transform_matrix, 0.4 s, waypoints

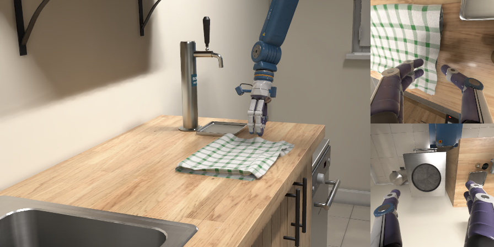R 532 -234 1334, 0 0 -100, 0 100 0, 126, tips 0 -75 146, 12 74 147, -12 74 147. L 502 254 951, 1 36 -93, -1 -93 -36, 34, tips 0 26 146, 12 -25 147, -12 -25 146. Camera 76 1709 1340, 40 -88 -23, -91 -41 -4
right matrix: -1.000 -0.003 -0.002 0.532 -0.003 1.000 0.000 -0.234 0.002 0.000 -1.000 1.334; gripper: 0.126; thumb: 0.000 -0.075 0.146; index: 0.012 0.074 0.147; middle: -0.012 0.074 0.147
left matrix: 1.000 -0.005 0.008 0.502 -0.008 -0.932 0.363 0.254 0.005 -0.363 -0.932 0.951; gripper: 0.034; thumb: 0.000 0.026 0.146; index: 0.012 -0.025 0.147; middle: -0.012 -0.025 0.146

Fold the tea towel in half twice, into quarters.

right matrix: -1.000 -0.003 -0.003 0.533 -0.003 1.000 0.000 -0.233 0.003 0.000 -1.000 1.334
left matrix: 1.000 -0.006 0.008 0.502 -0.008 -0.932 0.363 0.256 0.005 -0.363 -0.932 0.951
